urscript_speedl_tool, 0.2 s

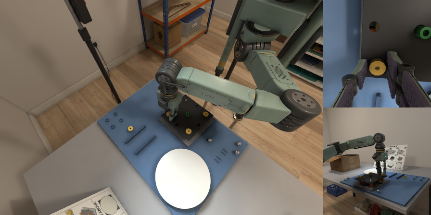R 8 581 328, 0 100 0, 76 0 -65, 31. Base. Camera 666, -4 85 52, 100 4 0

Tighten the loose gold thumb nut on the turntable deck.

speedl(in_tool([-0.002, -0.002, -0.004, -0.01, 0.00, -1.99]), a=5)
rq_move(190)
set_base([0.000, 0.000, 0.00])
